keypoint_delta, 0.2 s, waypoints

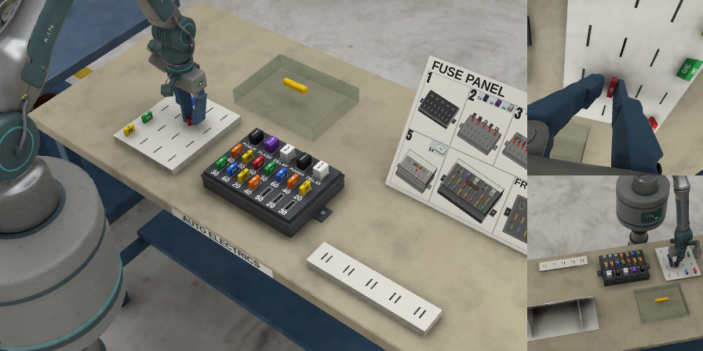R -279 1183 1434, 0 100 -1, -76 0 65, 19. Base. Camera 1221, -6 70 71, 100 8 0

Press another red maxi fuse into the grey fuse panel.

R501506499501501500501501500 B501499500
